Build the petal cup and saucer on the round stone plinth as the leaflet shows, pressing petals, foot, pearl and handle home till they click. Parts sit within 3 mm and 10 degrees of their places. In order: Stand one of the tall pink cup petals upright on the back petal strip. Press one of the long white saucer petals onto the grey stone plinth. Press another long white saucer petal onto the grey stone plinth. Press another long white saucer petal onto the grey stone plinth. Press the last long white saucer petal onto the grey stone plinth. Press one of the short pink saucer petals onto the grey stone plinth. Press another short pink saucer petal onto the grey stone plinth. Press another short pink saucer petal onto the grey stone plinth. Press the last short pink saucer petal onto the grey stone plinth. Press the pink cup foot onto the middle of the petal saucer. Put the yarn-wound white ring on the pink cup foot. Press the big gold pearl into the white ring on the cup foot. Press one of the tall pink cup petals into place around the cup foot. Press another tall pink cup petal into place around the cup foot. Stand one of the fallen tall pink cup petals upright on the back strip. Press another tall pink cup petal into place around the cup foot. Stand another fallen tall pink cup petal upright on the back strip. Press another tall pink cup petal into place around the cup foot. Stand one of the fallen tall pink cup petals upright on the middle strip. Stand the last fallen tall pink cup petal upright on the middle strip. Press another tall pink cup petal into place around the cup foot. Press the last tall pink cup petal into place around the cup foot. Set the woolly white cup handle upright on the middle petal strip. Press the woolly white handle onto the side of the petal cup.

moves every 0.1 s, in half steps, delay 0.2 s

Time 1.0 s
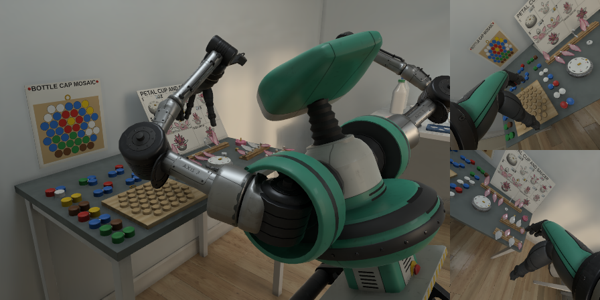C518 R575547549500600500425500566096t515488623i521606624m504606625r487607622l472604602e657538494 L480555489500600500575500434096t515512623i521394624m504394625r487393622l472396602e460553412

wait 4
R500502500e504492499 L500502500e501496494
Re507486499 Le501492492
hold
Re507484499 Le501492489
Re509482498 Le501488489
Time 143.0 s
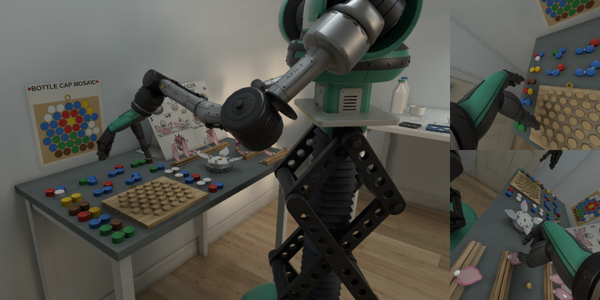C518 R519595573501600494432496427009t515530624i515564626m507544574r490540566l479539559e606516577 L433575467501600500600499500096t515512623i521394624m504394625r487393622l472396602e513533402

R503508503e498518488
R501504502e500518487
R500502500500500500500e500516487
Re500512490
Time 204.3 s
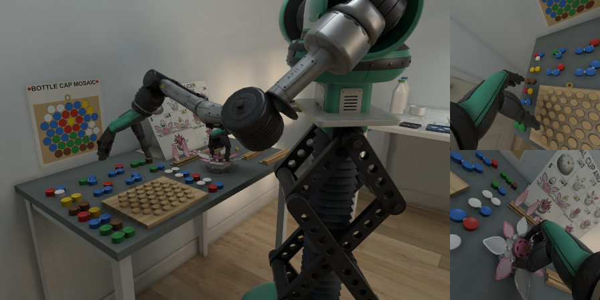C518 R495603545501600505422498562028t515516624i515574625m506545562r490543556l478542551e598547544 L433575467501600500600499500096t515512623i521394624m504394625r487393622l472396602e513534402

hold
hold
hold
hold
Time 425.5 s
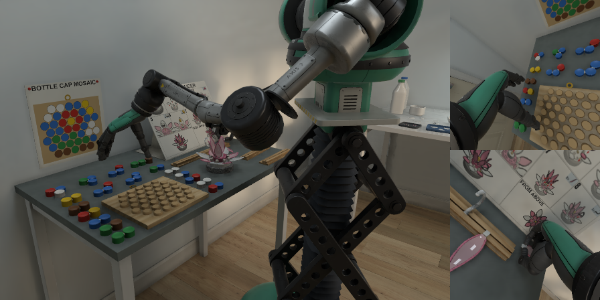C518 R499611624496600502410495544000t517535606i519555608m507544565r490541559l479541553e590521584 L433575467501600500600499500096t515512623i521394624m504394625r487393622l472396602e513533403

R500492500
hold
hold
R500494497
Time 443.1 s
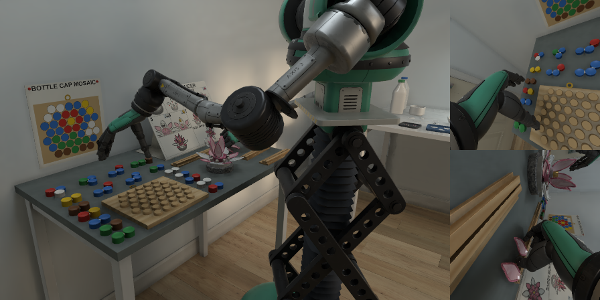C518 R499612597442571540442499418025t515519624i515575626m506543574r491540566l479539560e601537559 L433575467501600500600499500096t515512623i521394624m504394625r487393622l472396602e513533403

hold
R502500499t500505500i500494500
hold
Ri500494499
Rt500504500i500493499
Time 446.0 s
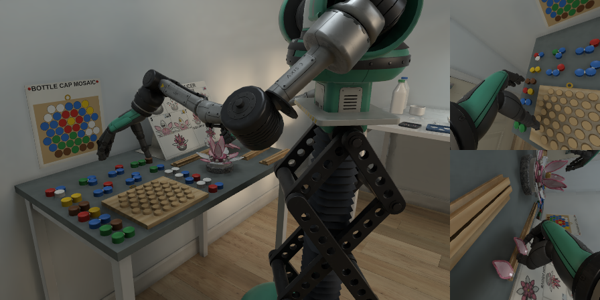C518 R499606596441571540442498418013t515526624i515564625m506543572r490540564l478539558e604535560 L433575467501600500600499500096t515512623i521394624m504394625r487393622l472396602e513533403

R517476483491500489500t499503500
R519478482484500477500
R518478480478498467500e502438568
R519480479473498460500e490438573
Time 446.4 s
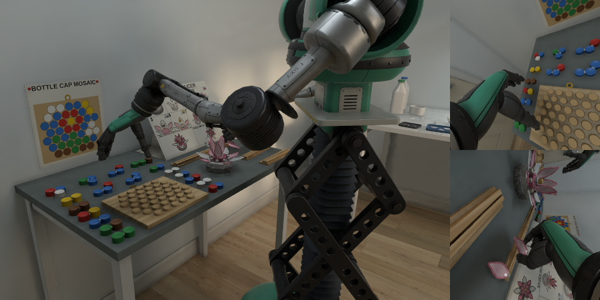C518 R503602593447577536442498418013t515526625i515563625m506543572r490540564l478539558e608529564 L433575467501600500600499500096t515512623i521394624m504394625r487393622l472396602e513533403

R519480476469498456500e477460558
R522482477466500450500e468472550
R522482477467500447500e456472554
R523484478467498447500e446468557
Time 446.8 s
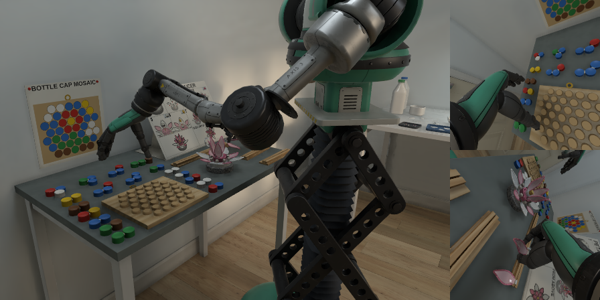C518 R508598588474595517443499418013t514526625i515564625m506543572r490540564l478539558e604519576 L433575467501600500600499500096t515512623i521394624m504394625r487393622l472396602e513533403

R522488477467498447500
R522490477467500447500
R524494475465500446500
R524496475467500447500
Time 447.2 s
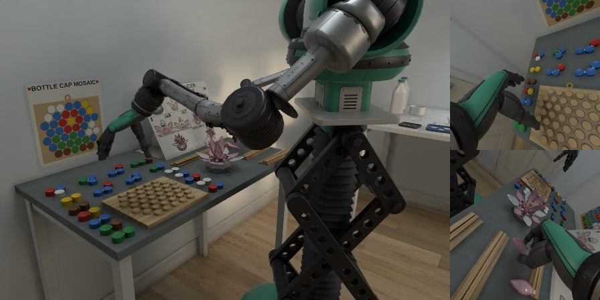C518 R514596582511599494444501417013t514526625i515564625m506543572r490540564l478539558e593514586 L433575467501600500600499500096t515512623i521394624m504394625r487393622l472396602e513533403

R524498475471498452500
R524502475473500458500e443502516
R523508478479500468500
R520516481488500479500
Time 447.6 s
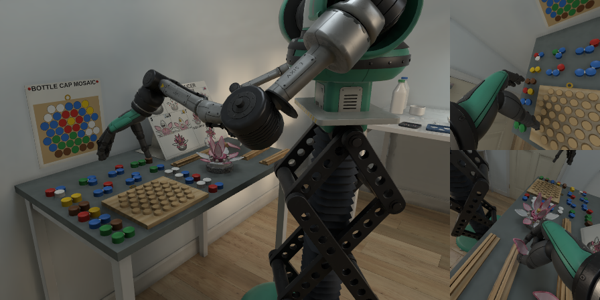C518 R520595576543586474445502416013t514526625i515564625m506543572r490540564l478539558e579514591 L433575467501600500600499500096t515512623i521394624m504394625r487393622l472396602e513533403

R513522487494500489500
R505524493
R502518499
R500510500t501503499i500498500
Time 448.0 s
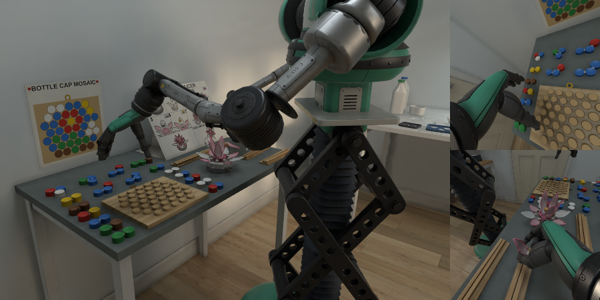C518 R523599573552580469445503416013t514526625i515563625m506543572r490540564l478539558e576517590 L433575467501600500600499500096t515512623i521394624m504394625r487393622l472396602e513533403

hold
hold
hold
R503500495503500497500
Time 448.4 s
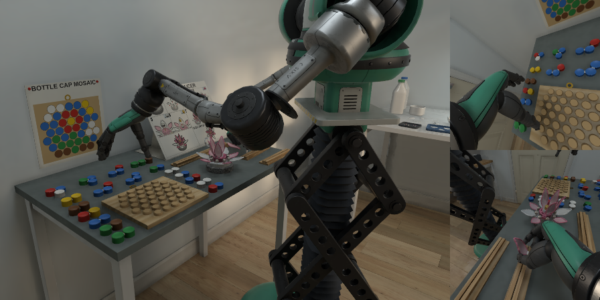C518 R523600573551580469445503416013t515526624i515564626m506543572r490540564l478539558e576518590 L433575467501600500600499500096t515512623i521394624m504394625r487393622l472396602e513533403

R505500491506500495500
R506502492507500496500
R503502495
R503506497502500499500
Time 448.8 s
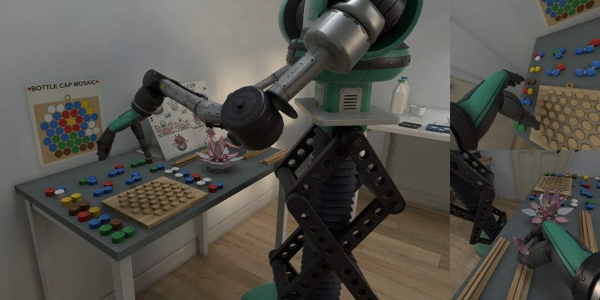C518 R524601572553580472446507416013t515526624i515564626m506543572r490540564l478539558e576517590 L433575467501600500600499500096t515512623i521394624m504394625r487393622l472396602e513533403

R502508499
R500508500
R500508500
R500508500
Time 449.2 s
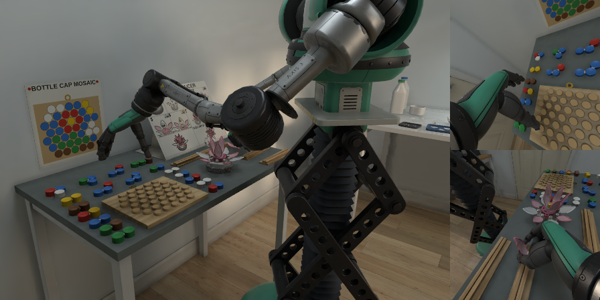C518 R524602571554580472446508416013t515526624i515564626m506543572r490540564l478539558e576517590 L433575467501600500600499500096t515512623i521394624m504394625r487393622l472396602e513533403

R500506500
hold
hold
hold
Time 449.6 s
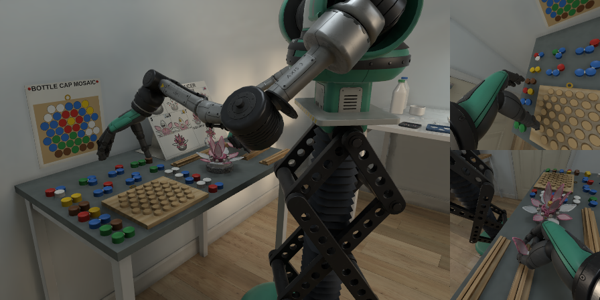C518 R524603571554580472446508416013t515526624i515564626m506543572r490540564l478539558e576518590 L433575467501600500600499500096t515512623i521394624m504394625r487393622l472396602e513533403

R498500501497500500500
R498500504492500496500
R498502504489500493500
R498506504489502493500
R500508503492502496500
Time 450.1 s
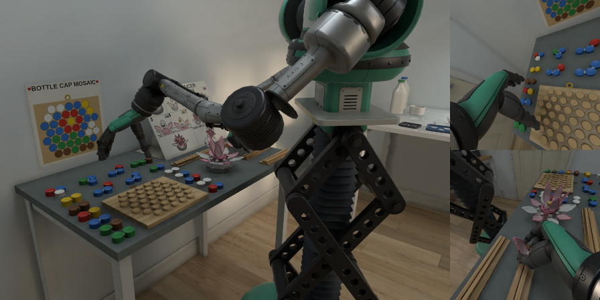C518 R524603572555578469446505416013t515526624i515564626m506543572r490540564l478539558e574521589 L433575467501600500600499500096t515512623i521394624m504394625r487393622l472396602e513533403

R501508502
R500506500
R500506500
R500506500
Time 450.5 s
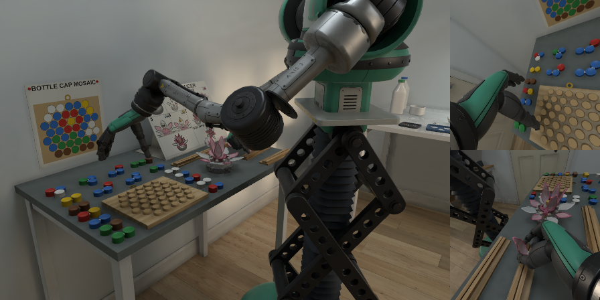C518 R524605572556575465445503417013t515526624i515564626m506543572r490540564l478539558e572523587 L433575467501600500600499500096t515512623i521394624m504394625r487393622l472396602e513533403

hold
hold
Ri500498500
hold
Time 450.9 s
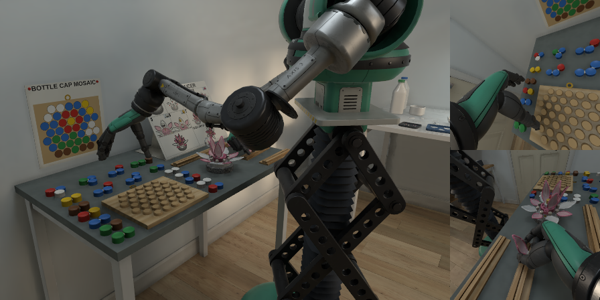C518 R524606572556575465445503417011t515527624i515562626m506543571r490540564l478539558e571524587 L433575467501600500600499500096t515512623i521394624m504394625r487393622l472396602e513533403

Rt500501500i500499500
R500498500t500499500i500500499
Ri500501500
Rt500498500i500502500
Rt500498500i500503500
Rt500497500i499504500
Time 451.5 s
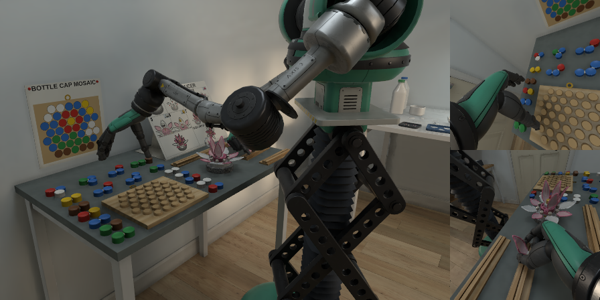C518 R524606572556575465445503417013t515526624i515563626m506543572r490540564l478539558e571523587 L433575467501600500600499500096t515512623i521394624m504394625r487393622l472396602e513533403

Rt500496500i500508500m500500501r500500501l500500501
Rt500497500m500500502r500500502
Rt500499500i500505500
Rm500500502l501500501
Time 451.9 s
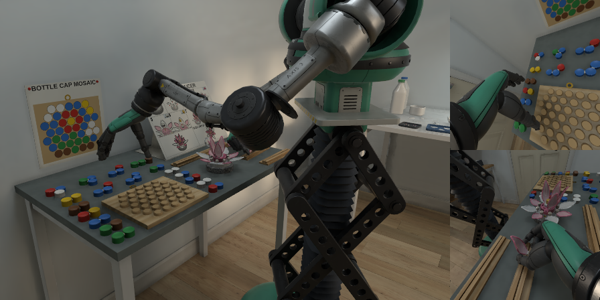C518 R524606572556575465445503417018t515523624i515569626m506543572r490540564l478539558e571523587 L433575467501600500600499500096t515512623i521394624m504394625r487393622l472396602e513533403

Rr500500501
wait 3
R498492501t500498500i500501500
R497484503
R494472502
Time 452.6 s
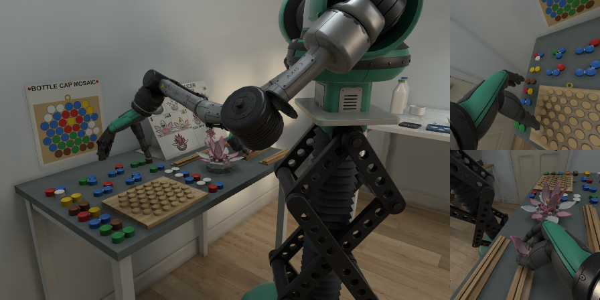C518 R524605572556575465445503417021t515522624i515572626m506543574r490540566l479539559e572523587 L433575467501600500600499500096t515512623i521394624m504394625r487393622l472396602e513533403

R494466505i500501500
R490464519500500503500
R488468533504500507500
R488478539513500523500
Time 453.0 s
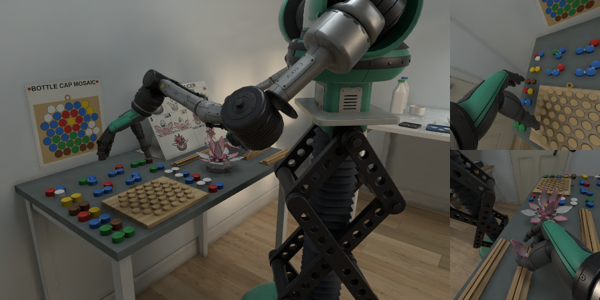C518 R523599574556575466445502416023t515520624i515573626m506543574r490540566l479539559e572520589 L433575467501600500600499500096t515512623i521394624m504394625r487393622l472396602e513533403

R491488536523500538500
R495494532529500548500
R497498534533500553500
R497500534536500556500
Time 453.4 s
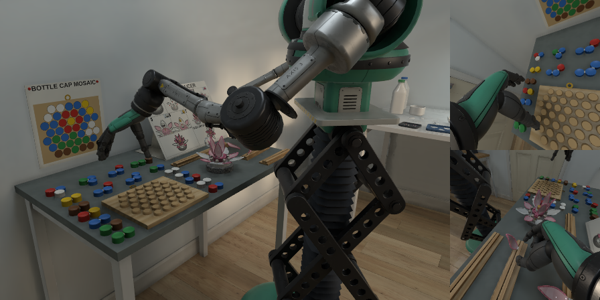C518 R520596582536590477444501417023t515520624i515574626m506543574r490540566l479539559e581513591 L433575467501600500600499500096t515512623i521394624m504394625r487393622l472396602e513533403

R495502532537500558500e597528441
R495504532537500558500e592554416
R497506531539502556500e578556409
R496510529537502555500
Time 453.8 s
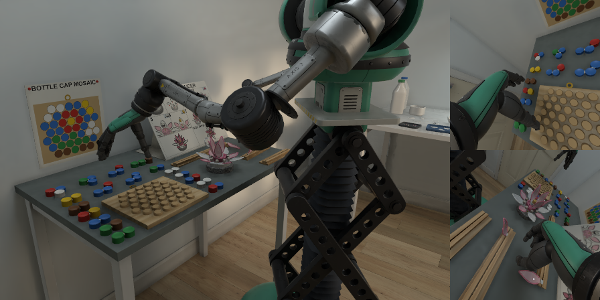C518 R518597590497600502444500417023t515520624i515574626m506543574r490540566l479539559e600517581 L433575467501600500600499500096t515512623i521394624m504394625r487393622l472396602e513533403

R494514531537500555500
R493516529536500550500
R494518528533502546500
R493516524526500538500
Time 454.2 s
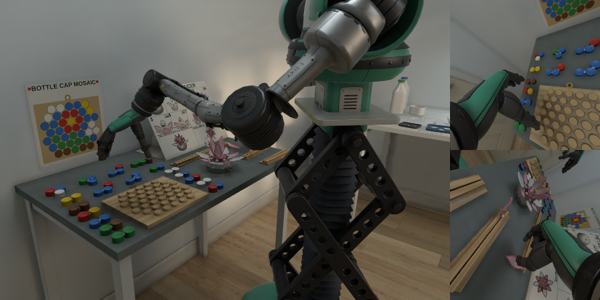C518 R515600598461588527443500418023t515520624i515574626m506543574r490540566l479539559e610527564 L433575467501600500600499500096t515512623i521394624m504394625r487393622l472396602e513533403

R492516519521500529500
R491516518515500519500
R491514515508500509500
R493510511
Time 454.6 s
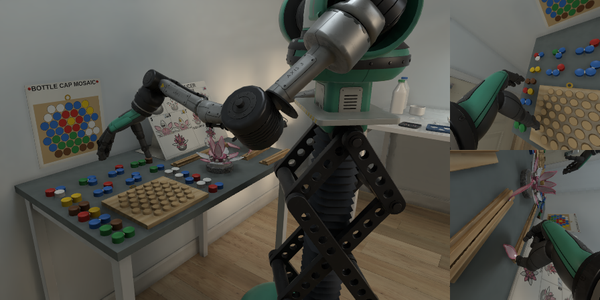C518 R513602602444573540442500419023t515520624i515574626m506543574r490540566l479539559e609534553 L433575467501600500600499500096t515512623i521394624m504394625r487393622l472396602e513533403

R495506507501500502500
hold
hold
hold
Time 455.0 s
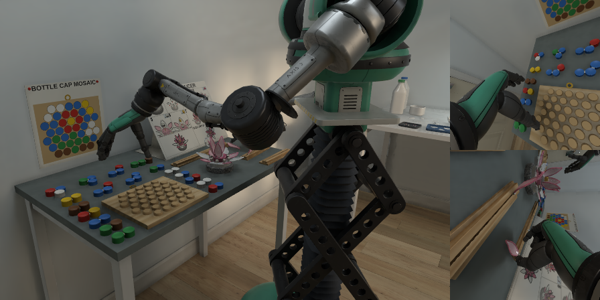C518 R512604604442571541442500418023t515520624i515574626m506543574r490540566l479539559e607536553 L433575467501600500600499500096t515512623i521394624m504394625r487393622l472396602e513533403

hold
R500500500t500499500i500501500
R498504501
R497508503498500501500
R496510501
R497512503500498503500
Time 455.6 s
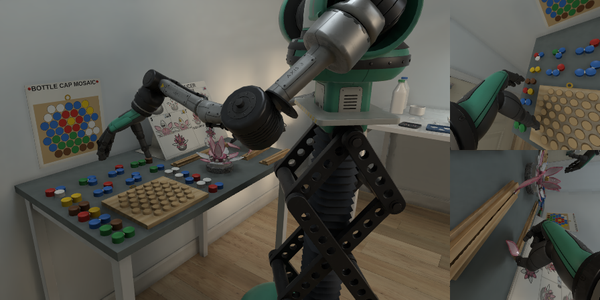C518 R512605604442571541442499418024t515520624i515575626m506543574r490540566l479539559e607536553 L433575467501600500600499500096t515512623i521394624m504394625r487393622l472396602e513533403

R497512503
R495510504
R495510504
R495510504
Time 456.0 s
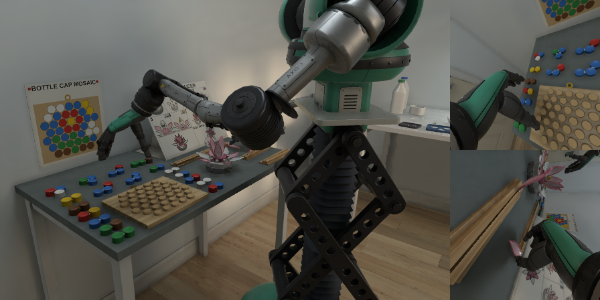C518 R511607605441570540443498418024t515520624i515575626m506543574r490540566l479539559e605538553 L433575467501600500600499500096t515512623i521394624m504394625r487393622l472396602e513533403

R494510502
R493508504
R494508505
R494508505
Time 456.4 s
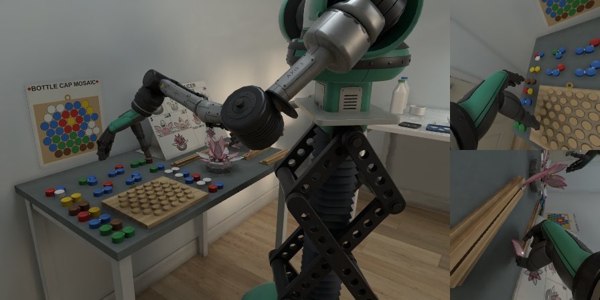C518 R510609606441570540443499418024t515520624i515575626m506543574r490540566l479539559e603539554 L433575467501600500600499500096t515512623i521394624m504394625r487393622l472396602e513533403

R494506505
R495508504
R498508501
R500510500
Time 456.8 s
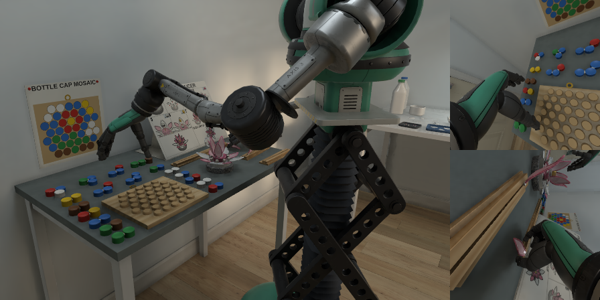C518 R509611607441570540443498418024t515520624i515575626m506543574r490540566l479539559e601540555 L433575467501600500600499500096t515512623i521394624m504394625r487393622l472396602e513533403

R500512500
R500500500
hold
hold
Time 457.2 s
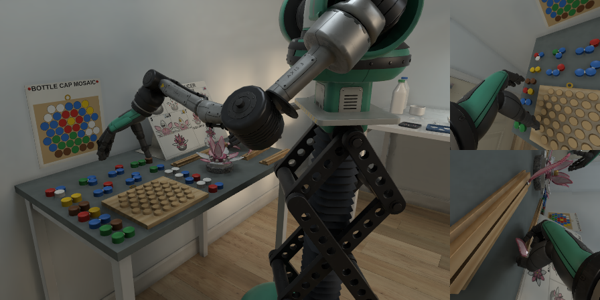C518 R509612606441570540443498418025t514519624i515574625m506543574r490540566l479539559e600540555 L433575467501600500600499500096t515512623i521394624m504394625r487393622l472396602e513533403

hold
hold
Ri500499500
hold
R500498500498500501500t501500501
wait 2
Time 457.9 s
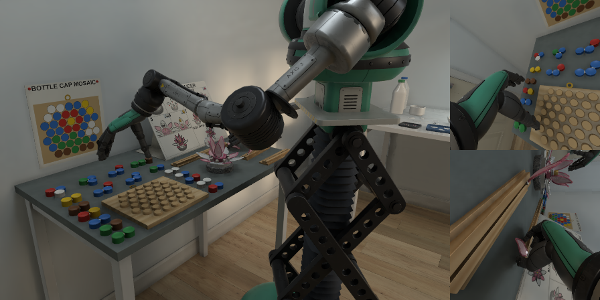C518 R509612607441570540443498418025t514519624i515574626m506543574r490540566l479539559e600540555 L433575467501600500600499500096t515512623i521394624m504394625r487393622l472396602e513533403

Rt501502500i500498500
Rt501507500i500494500
hold
Rt500507500i500494500
Rt500506500i500494500
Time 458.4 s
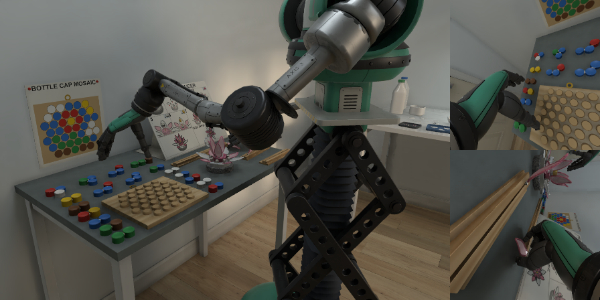C518 R509612607440570540443498418020t515522625i515571626m506543574r490540566l479539559e600540555 L433575467501600500600499500096t515512623i521394624m504394625r487393622l472396602e513533403

Rt500506500i500494500
Rt500506500i500494500
Rt501503499i500497499m500500499r500500499
Rm500500498r500500498l500500499
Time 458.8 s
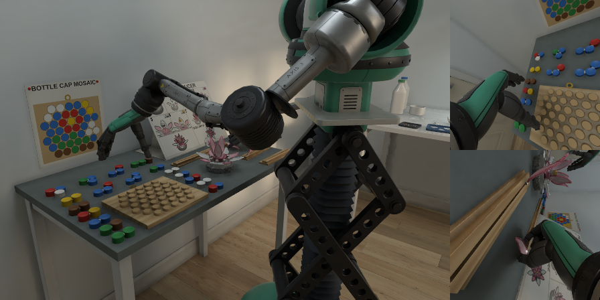C518 R509612606440570540443498418012t514528625i515566626m506543574r490540566l479539559e600540555 L433575467501600500600499500096t515512623i521394624m504394625r487393622l472396602e513533403

Rl500500498
Rm500500498
hold
hold
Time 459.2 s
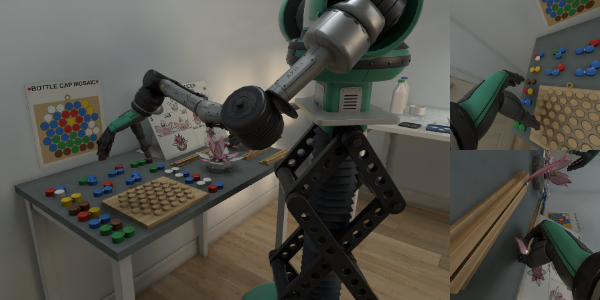C518 R509612607440570540443498418012t515527625i515566626m506544572r490540564l479539558e600540555 L433575467501600500600499500096t515512623i521394624m504394625r487393622l472396602e513533403

R500496500
R500494500
R501488502
R500486500
R500484500
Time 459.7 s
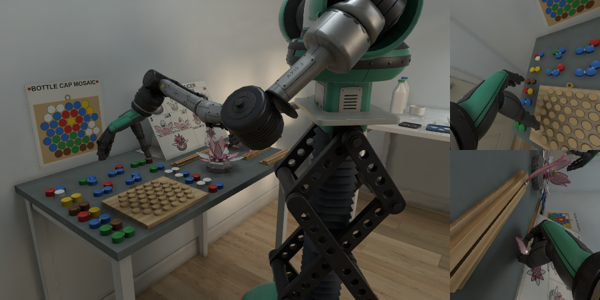C518 R509610607441570540443498418012t515527625i515566626m506543572r490540564l479539558e601540555 L433575467501600500600499500096t515512623i521394624m504394625r487393622l472396602e513533403

R500486500
R500490500
hold
R500498500
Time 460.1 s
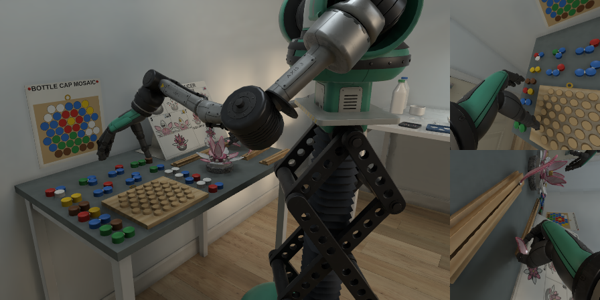C518 R509608607441570539443498418012t515527625i515566626m506543572r490540564l479539558e602539555 L433575467501600500600499500096t515512623i521394624m504394625r487393622l472396602e513533403

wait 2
R500492500
R503486497
R509478492
R515476487499500498500t499503499r500501499
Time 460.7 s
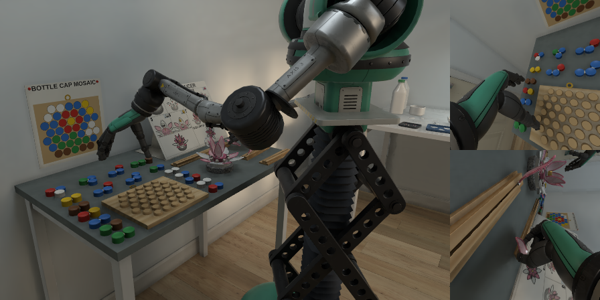C518 R509607607440570540443498418012t515527625i515566626m506543572r490540564l479539558e603539555 L433575467501600500600499500096t515512623i521394624m504394625r487393622l472396602e513533403

R519474485492500491500
R520478483485500479500
R520478483476500468500
R522478482471498462500
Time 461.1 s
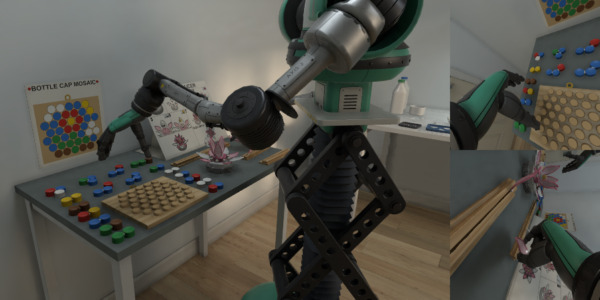C518 R512602604444574537443498418012t514527624i515566626m506543572r490541563l479539557e608534556 L433575467501600500600499500096t515512623i521394624m504394625r487393622l472396602e513533403

R523478481467498457500e497446572
R523480481466498453500
R525482480464498450500
R526484481464498447500
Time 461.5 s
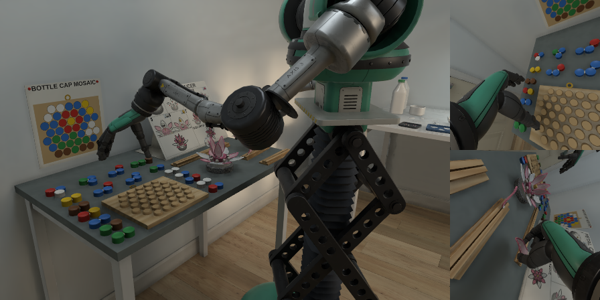C518 R517598600467592520443497418012t514527624i515566626m506543572r490541563l479539557e608524570 L433575467501600500600499500096t515512623i521394624m504394625r487393622l472396602e513533403

R526486481464498447500
R523488481464498450500
R525492480464498450500
R526494478464498450500
